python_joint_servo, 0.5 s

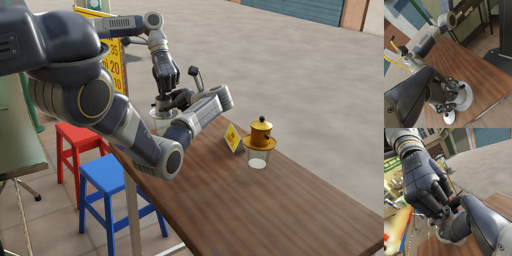R joints -13 44 -4 48 69 -75 -9, 530 133 936, -55 69 -47, 78 63 0, 49, tips 16 15 124, 24 79 125, 7 79 125, -10 43 56, -22 42 51. L joints 34 81 -83 62 115 -85 -82, 526 138 970, 0 0 -100, 31 95 0, 0, tips 15 -41 124, 17 -55 125, 7 -44 65, -10 -41 58, -21 -41 53. Torso joints 600. Base. Camera -131 -725 1437, 59 65 -48, 74 -67 0
right.servo_j([-0.220, 0.768, -0.075, 0.846, 1.208, -1.303, -0.156])
right.gripper.move(0.049)
right.move_thumb(0.016, 0.015, 0.124)
right.move_index(0.024, 0.079, 0.125)
right.move_middle(0.007, 0.079, 0.125)
right.move_ring(-0.010, 0.043, 0.056)
right.move_little(-0.022, 0.042, 0.051)
left.servo_j([0.598, 1.405, -1.457, 1.078, 2.009, -1.492, -1.439])
left.gripper.move(0.000)
left.move_thumb(0.015, -0.041, 0.124)
left.move_index(0.017, -0.055, 0.125)
left.move_middle(0.007, -0.044, 0.065)
left.move_ring(-0.010, -0.041, 0.058)
left.move_little(-0.021, -0.041, 0.053)
torso.move(0.600)
base.move(0.000, 0.000, 0.000)

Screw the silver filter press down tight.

right.servo_j([-0.222, 0.766, -0.076, 0.846, 1.205, -1.301, -0.157])
right.gripper.move(0.034)
right.move_thumb(0.017, 0.040, 0.119)
right.move_index(0.023, 0.068, 0.124)
right.move_middle(0.006, 0.069, 0.123)
right.move_ring(-0.010, 0.043, 0.055)
right.move_little(-0.021, 0.041, 0.052)
left.servo_j([0.247, 1.477, -1.523, 0.653, 1.956, -1.963, -2.264])
left.move_thumb(0.017, -0.052, 0.120)
left.move_index(0.018, -0.045, 0.122)
left.move_middle(0.007, -0.045, 0.063)
left.move_ring(-0.011, -0.042, 0.056)
left.move_little(-0.021, -0.042, 0.051)
